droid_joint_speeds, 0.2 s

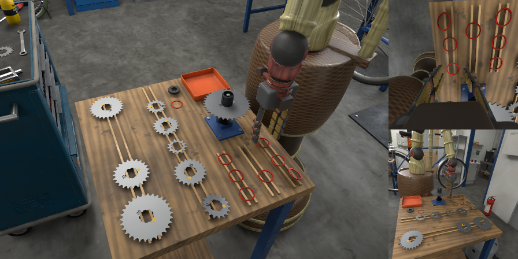R joints -18 6 38 114 1 21 -51, 419 128 52, 0 0 -100, 93 -36 0, 53. Torso joints 255. Base. Camera 1000 391 668, -51 -48 -71, -71 71 3

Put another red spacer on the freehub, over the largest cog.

[0.00, 0.02, 0.02, 0.00, 0.00, -0.04, 0.00, 0.60, 0.000, 0.000, 0.000, 0.00]
